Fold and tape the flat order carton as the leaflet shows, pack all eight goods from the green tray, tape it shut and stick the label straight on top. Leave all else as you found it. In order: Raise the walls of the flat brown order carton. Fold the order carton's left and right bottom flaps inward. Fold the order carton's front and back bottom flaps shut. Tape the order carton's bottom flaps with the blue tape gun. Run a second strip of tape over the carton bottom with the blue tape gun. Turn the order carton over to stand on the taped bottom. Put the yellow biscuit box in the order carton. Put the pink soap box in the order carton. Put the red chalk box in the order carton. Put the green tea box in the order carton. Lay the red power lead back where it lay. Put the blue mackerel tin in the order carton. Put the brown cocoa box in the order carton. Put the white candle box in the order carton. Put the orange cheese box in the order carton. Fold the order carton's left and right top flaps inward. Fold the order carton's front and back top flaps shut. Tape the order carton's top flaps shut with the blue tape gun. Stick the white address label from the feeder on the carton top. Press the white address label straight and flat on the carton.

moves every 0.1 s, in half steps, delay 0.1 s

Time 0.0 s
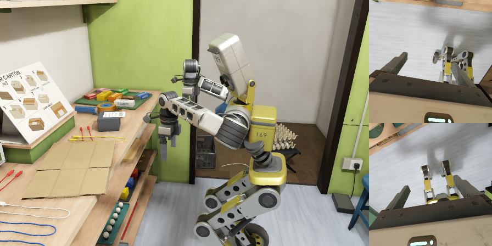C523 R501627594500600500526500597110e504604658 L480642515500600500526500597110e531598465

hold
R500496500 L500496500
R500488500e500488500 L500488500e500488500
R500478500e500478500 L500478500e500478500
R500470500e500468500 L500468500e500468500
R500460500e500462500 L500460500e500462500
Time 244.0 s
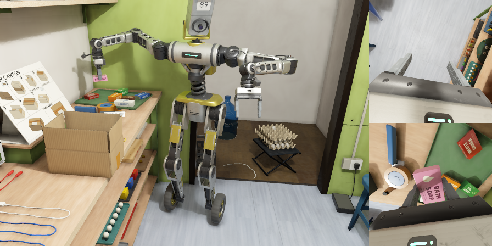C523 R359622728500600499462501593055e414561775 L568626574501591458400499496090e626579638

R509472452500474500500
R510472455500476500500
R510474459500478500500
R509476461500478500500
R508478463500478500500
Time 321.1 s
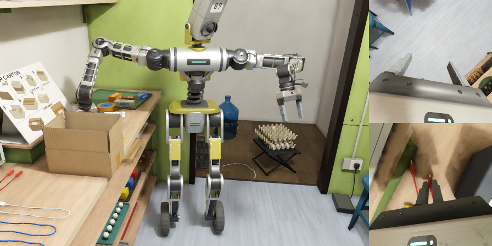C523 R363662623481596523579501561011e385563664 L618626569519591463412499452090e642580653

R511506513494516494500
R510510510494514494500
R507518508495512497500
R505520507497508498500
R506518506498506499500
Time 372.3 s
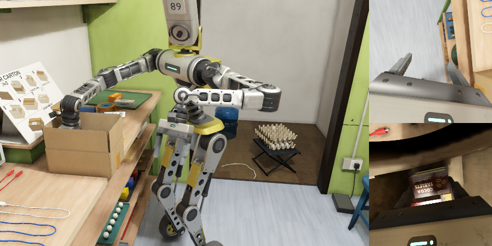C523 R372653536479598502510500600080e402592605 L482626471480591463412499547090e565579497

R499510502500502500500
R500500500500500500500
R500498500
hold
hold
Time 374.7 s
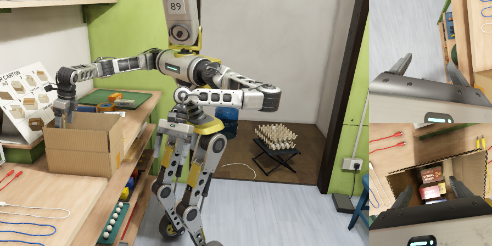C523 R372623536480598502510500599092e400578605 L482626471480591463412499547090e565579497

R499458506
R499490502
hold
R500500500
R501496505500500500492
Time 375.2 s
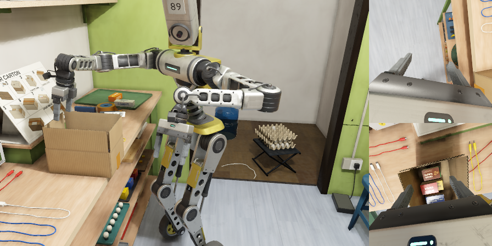C523 R372613537480598502510500599092e399572605 L482626471480591463412499547090e565579497

R503484523
R504478541500500500492
R506484559500500500492
R507494573501500498500e461500577
R508498586e461490588
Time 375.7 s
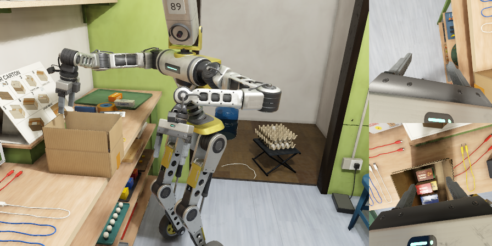C523 R373609550480598502510500599076e392573619 L482626471480591463412499547090e565580497

R510498596499500497500e465482602
R511500605500502496500e472482609
R511500610500502496500
R510500607500500496500e489494607
R507500603500500496500e498488603
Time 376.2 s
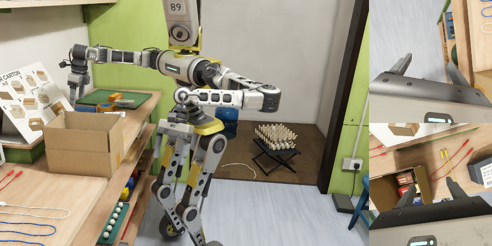C523 R376609578482598501510501599076e385570648 L482626471480591463412499547090e565579497

R503502599500502496500
R499504598
R492504599502500497500
R487508599501500494500
R485512598
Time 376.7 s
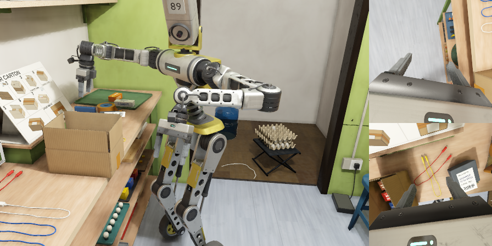C523 R375609603484599501511500599076e388570669 L482626471480591463412499547090e565579497

R485514598500502496500
R487514599500502496500
R488516597
R492516594500500496500
R497516593
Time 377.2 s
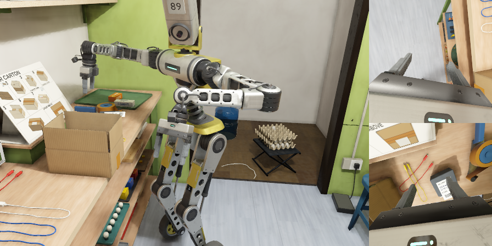C523 R372613629488599501512501599076e399574694 L482626471480591463412499547090e565579497

R504516593500502496500
R513516590
R518518589500500496500
R522520586
R525524586502502497500e575504546
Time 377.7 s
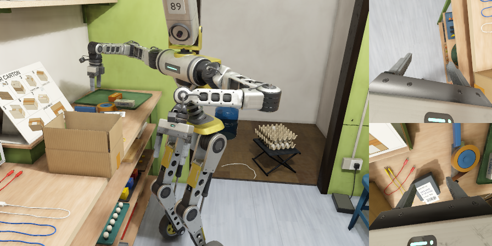C523 R375618654492600500512501599076e418574712 L482626471480591463412499547090e565579497

R524528583500502496500
R521530584
R520530585500500496500
R521532584e569502521
R521534579501502498500
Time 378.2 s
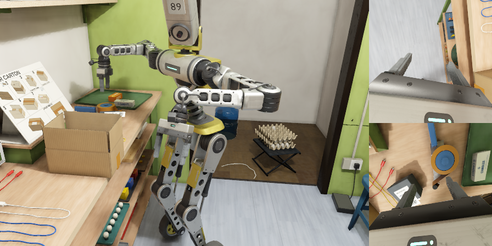C523 R382627680495600500513500599076e443575722 L482626471480591463412499547090e565579497

R521534576499502497500
R521532576500500496500
R521530576
R520530574501502498500e542504503
R519530571501502498500
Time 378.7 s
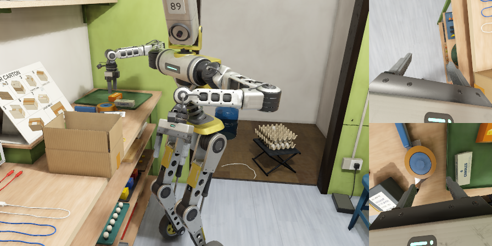C523 R387635699498600500514500599076e454574724 L482626471480591463412499547090e565579497

R518528568
R519526567501500498500
R520524565e523508500
R520524562499500497500
R519524559
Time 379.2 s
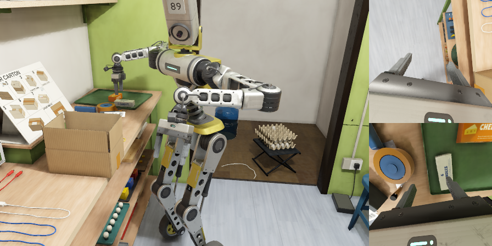C523 R393643719500600500514500599076e464576724 L482626471480591463412499547090e565579497

R518524557
R516520548
R510512527
hold
hold
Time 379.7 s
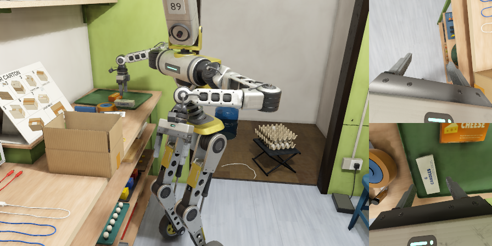C523 R396648729500600500514500599076e467576724 L482626471480591463412499547090e565579497

R499510502501500498494
R499520506
R497528505
R497532505
R500536504e496518500
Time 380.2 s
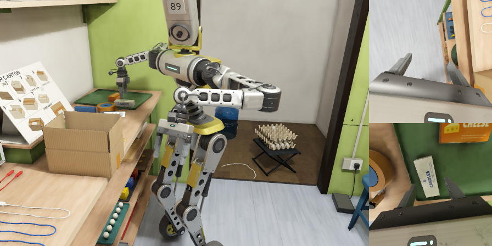C523 R396652730501600500514500599070e465577724 L482626471480591463412499547090e565579497

R501538503
R500538500
R500534500
R500530500
R500524500
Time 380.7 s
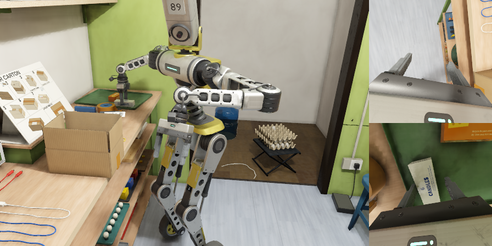C523 R396663730501600500514500599070e462581724 L482626471480591463412499547090e565580497

R500514500
hold
hold
hold
R500498500500500500493
hold
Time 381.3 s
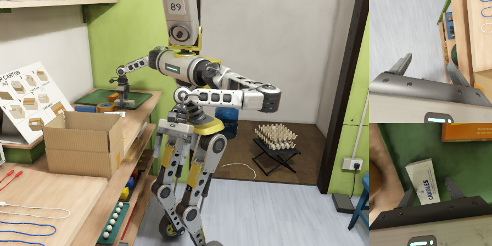C523 R396665730501600500514500599063e462582724 L482626471480591463412499547090e565580497

R500500500500500500493
hold
R500500500500500500493
R500500500
R500500500500500500493
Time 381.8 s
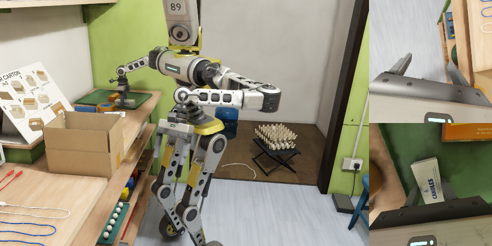C523 R396665730501600500514500599049e462582724 L482626471480591463412499547090e565580497

hold
hold
hold
R500500500500500500493
R500500500500500500504
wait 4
R502476501
R501450503
R500438500
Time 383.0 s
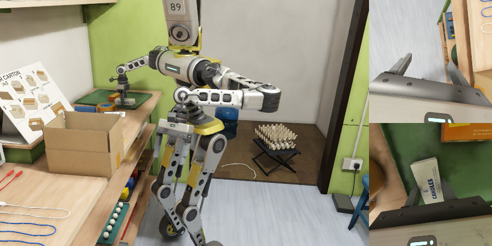C523 R396661730501600500514500599048e463581724 L482626471480591463412499547090e565580497

R498438499e512484500
R490436494500496500500
R481436489500490500500
R469434478500482500500
R459434467500476500500
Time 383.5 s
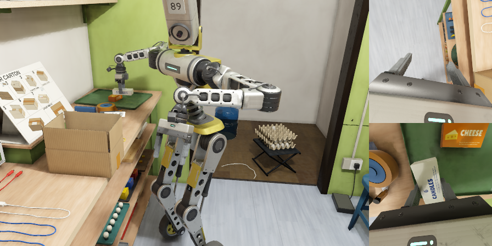C523 R393644729500600500509500600048e464576724 L482626471480591463412499547090e565579497

R457440459500472500500e461492500
R459446455500470500500
R466454451500472500500
R475462447500474500500
R481466441500476500500
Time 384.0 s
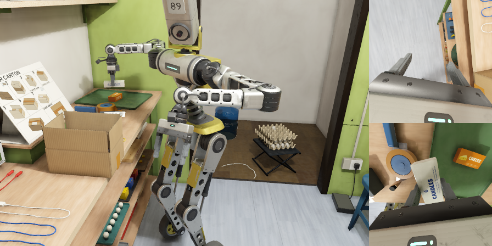C523 R382628715500600501480499598048e454572724 L482626471480591463412499547090e565579497

R485470434500478500500
R485474427500478500500e464504495
R485474422500478500500
R484474415500478500500
R486474409498476499500
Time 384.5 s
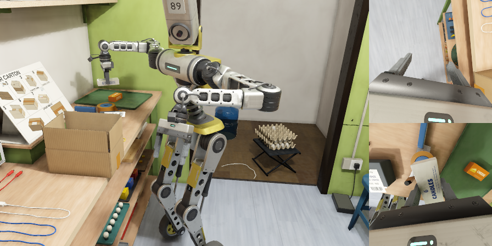C523 R378620694500600501460499592048e444572722 L482626471480591463412499547090e565579497

R486476404498476499500
R485480401500478500500
R487482398500478500500
R488482396498478499500
R489484395498478499500
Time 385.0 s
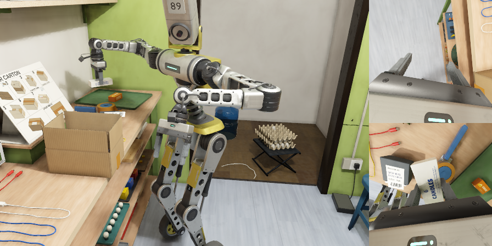C523 R374615670500600501442499582048e429572718 L482626471480591463412499547090e565579497

R490486393500478500500
R492488394500478500500
R493490397500480500500
R493490399499480502500
R496490403499480502500
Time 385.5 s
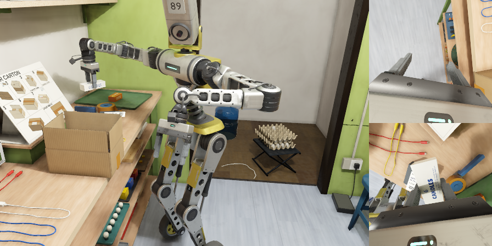C523 R372612641501600501427500569048e407574703 L482626471480591463412499547090e565579497

R500492408498480499500
R503494410498482499500e454498432 Le501500498
R512496410500482500500
R521494411499480502500
R529494413499480502500
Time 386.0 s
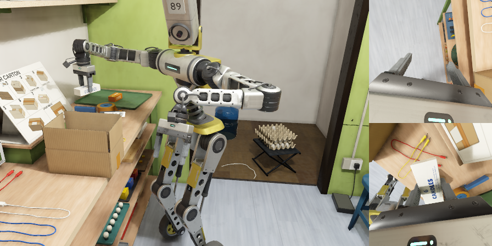C523 R374610613500600501415500552048e391575680 L482626471480591463412499547090e565579497

R535494414500482500500
R543498414500482500500e478492425
R544498415498482499500e484478428 Le500502500
R544498415498482499500
R543496417500484500500
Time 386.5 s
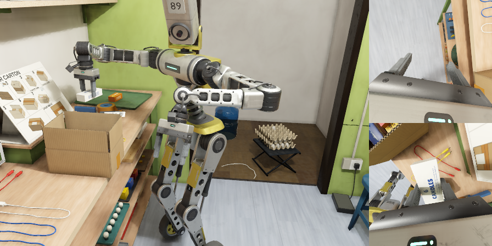C523 R385609589500600501407500537048e385572659 L482626471480591463412499547090e565579497

R542496416500484500500e497488417
R541498417498486499500
R537498420498488499500
R531498421500488500500
R526498423499488502500
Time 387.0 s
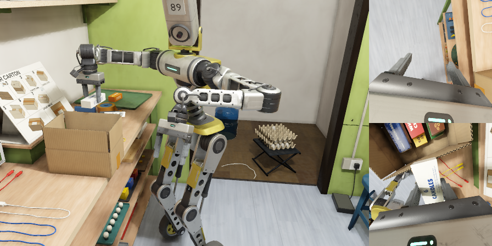C523 R394609569501600501403500525048e385571640 L482626471480591463412499547090e565580497

R522498422499490502500
R520500426500492500500
R519502428498492499500
R518502429497492501500e529490438
R517502431499492502500
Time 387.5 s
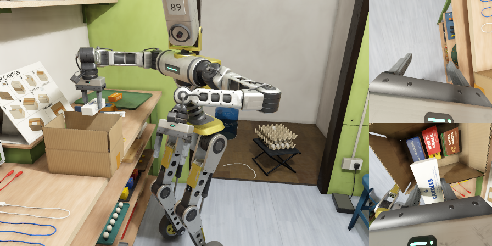C523 R400609548501600501401501517048e391570620 L482626471480591463412499547090e565580497

R517500434499494502500
R515502437500494500500
R513502441500494500500
R512502447
R506500469497498501500
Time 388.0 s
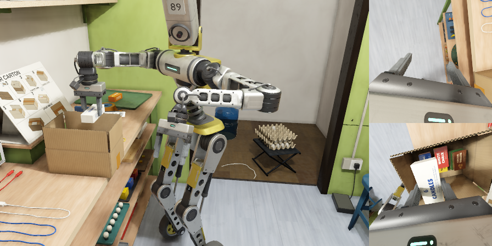C523 R405610529500600501401500511048e404568600 L482626471480591463412499547090e565579497

hold
hold
R500500500
hold
R502502501
